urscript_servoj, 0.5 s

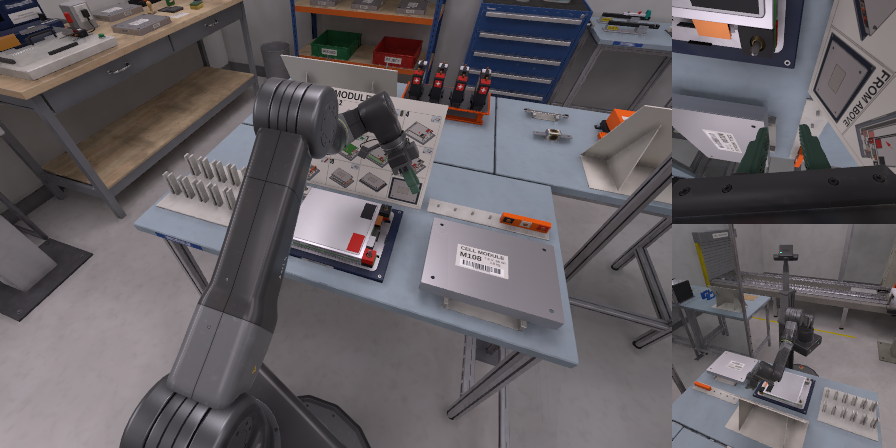R joints 69 64 47 -35 77 90, 135 -700 109, -55 -12 -82, 46 -87 -18, 35. Torso joints 485. Base. Head -50 48. Camera -119 -64 667, 43 -51 -74, -77 -64 0
servoj([1.2071, 1.1254, 0.8183, -0.6121, 1.3447, 1.5742])
rq_move(175)
set_torso([0.485])
set_base([0.000, 0.000, 0.0000])
set_head([-0.8713, 0.8322])

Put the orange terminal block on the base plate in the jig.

servoj([1.2857, 1.1769, 0.6184, -0.4028, 1.3396, 1.5901])
set_base([0.000, 0.000, -0.0002])
set_head([-0.8700, 0.8322])
